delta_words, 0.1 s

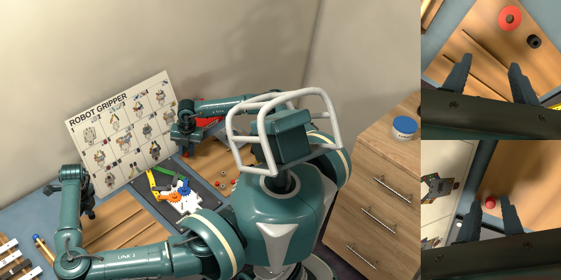R -41 1357 1282, 0 100 0, 99 0 -17, 27. L -345 1277 913, 0 100 0, 30 0 95, 52. Base. Camera 1386, 2 71 70, 100 -3 0

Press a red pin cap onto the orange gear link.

R down 7 tipaway 0 L right 0 B500500500
